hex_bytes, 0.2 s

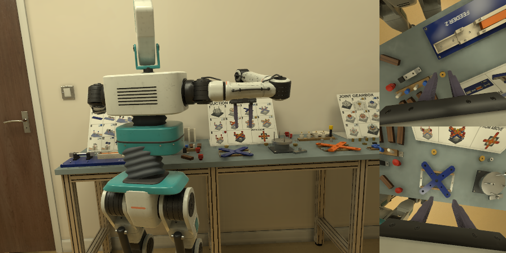R 266 267 1397, 0 100 0, 100 0 -1, 60. L -220 340 1540, 0 100 0, -95 0 31, 34. Base. Camera 434, -1 18 98, 100 5 0

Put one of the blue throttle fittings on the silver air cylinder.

8008008008008008008776F16238037EE814656BBE800800800
